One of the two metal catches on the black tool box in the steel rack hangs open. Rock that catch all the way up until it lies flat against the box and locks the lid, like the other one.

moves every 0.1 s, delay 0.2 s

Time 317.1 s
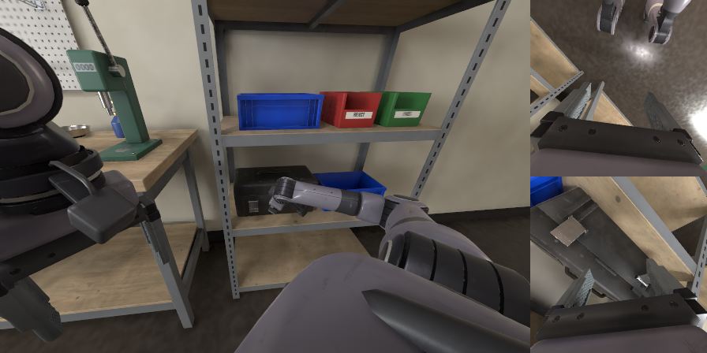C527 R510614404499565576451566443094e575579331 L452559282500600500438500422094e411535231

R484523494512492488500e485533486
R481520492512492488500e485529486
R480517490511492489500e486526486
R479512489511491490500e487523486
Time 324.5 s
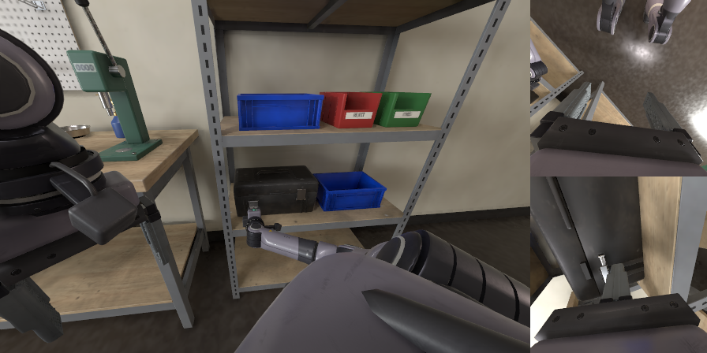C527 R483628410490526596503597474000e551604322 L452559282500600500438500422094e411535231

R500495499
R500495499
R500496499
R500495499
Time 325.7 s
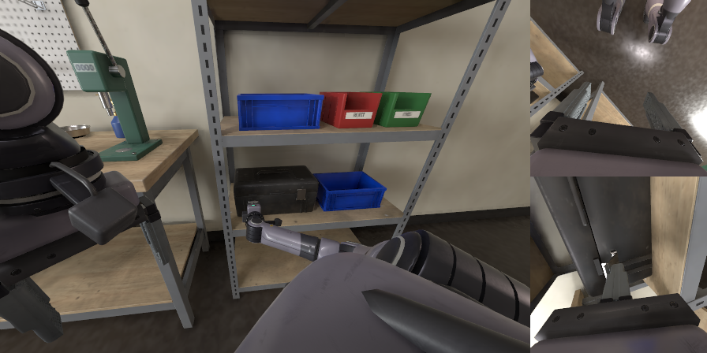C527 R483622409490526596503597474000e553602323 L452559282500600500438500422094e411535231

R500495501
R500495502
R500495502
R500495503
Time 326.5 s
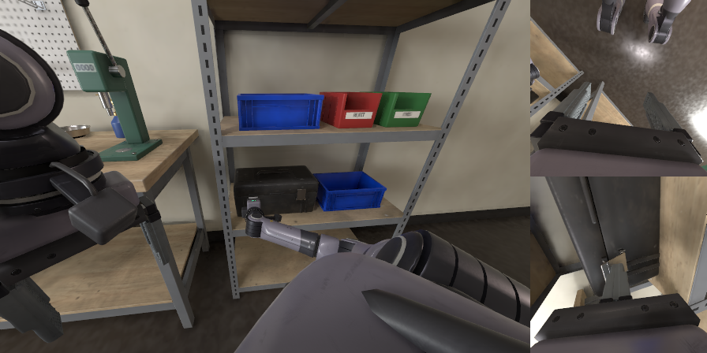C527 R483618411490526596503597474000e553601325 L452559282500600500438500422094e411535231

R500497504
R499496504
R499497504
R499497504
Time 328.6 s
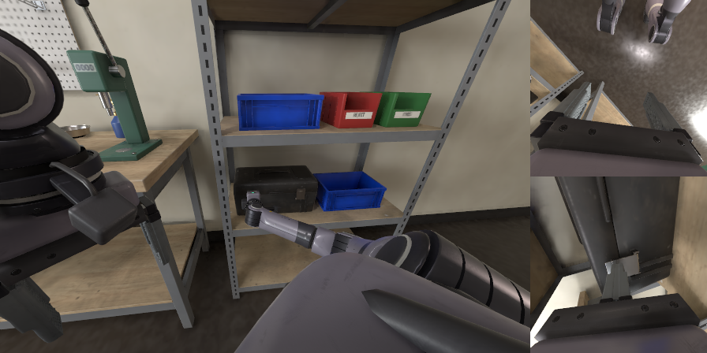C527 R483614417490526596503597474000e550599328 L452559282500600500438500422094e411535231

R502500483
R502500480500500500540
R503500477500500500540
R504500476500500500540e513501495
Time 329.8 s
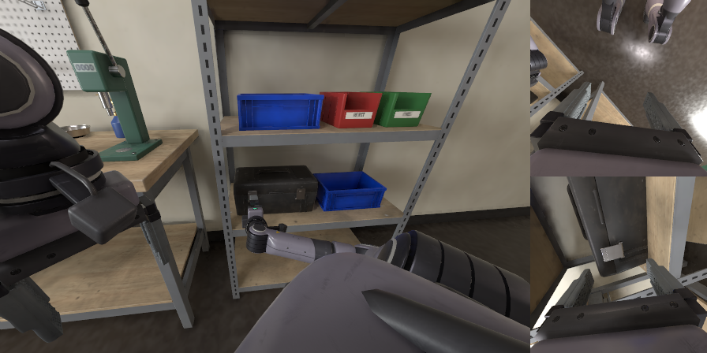C527 R486613390489526596503597474094e562602320 L452559282500600500438500422094e411535231

R501500489
R501500492
hold
hold
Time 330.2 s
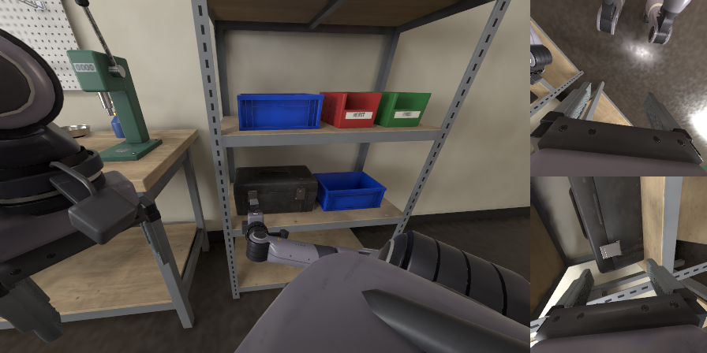C527 R486614385489526596503597474094e563603318 L452559282500600500438500422094e411535231

R500500500
hold
hold
hold
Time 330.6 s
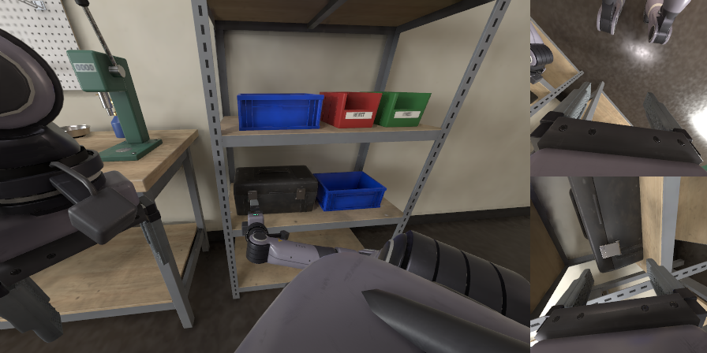C527 R486614384489526596503597474094e563603318 L452559282500600500438500422094e411535231

hold
hold
hold
hold
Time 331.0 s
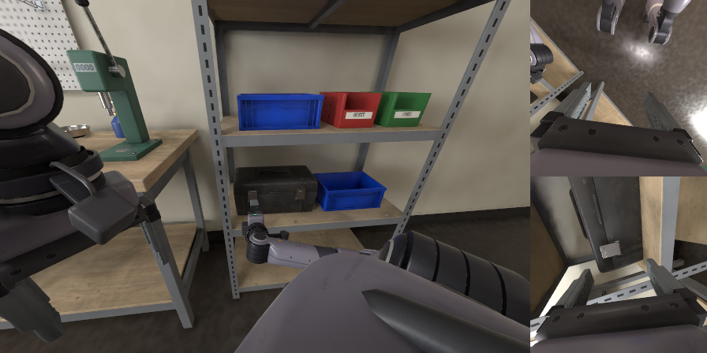C527 R486614384489526596503597474094e563603318 L452559282500600500438500422094e411535231

done
